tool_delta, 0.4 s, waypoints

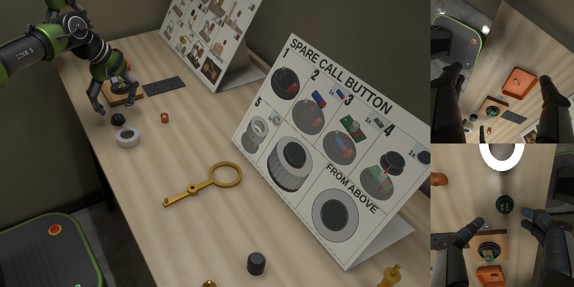R -262 633 833, 0 100 0, -88 0 -48, 64, tips 0 -41 145, 12 40 147, -12 40 147. L -438 566 1092, 0 100 0, 60 0 80, 126, tips 0 75 145, 12 -74 147, -12 -74 147. Base. Camera 683, 0 68 73, 100 0 0

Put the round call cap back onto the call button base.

R512505513500500500485t500508500i500492500m500492500 L500500500t500499500i500501500m500500500 B500500500
